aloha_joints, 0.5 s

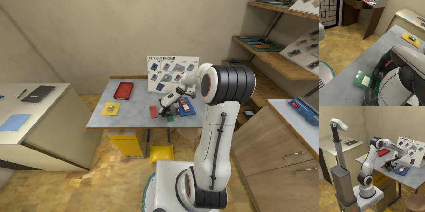R joints 0 26 103 6 92 -144, 483 112 2, -22 -6 -97, -28 96 0, 20, tips 24 37 155, 24 94 157, 9 64 92, -14 60 82, -31 59 74. Torso joints 489. Base. Head 3 49. Camera 20 161 650, 65 3 -76, 5 -100 0
[-0.008, 0.452, 1.795, 0.101, 1.603, -2.508, 0.15, 0.024, 0.037, 0.155, 0.024, 0.094, 0.157, 0.009, 0.064, 0.092, -0.014, 0.060, 0.082, -0.031, 0.059, 0.074, 0.489, 0.000, 0.000, 0.000, 0.052, 0.856]

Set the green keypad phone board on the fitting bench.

[-0.010, 0.456, 1.797, 0.103, 1.598, -2.506, 0.13, 0.024, 0.039, 0.155, 0.024, 0.093, 0.156, 0.009, 0.063, 0.093, -0.014, 0.059, 0.084, -0.030, 0.058, 0.076, 0.489, 0.000, 0.000, 0.000, 0.052, 0.855]
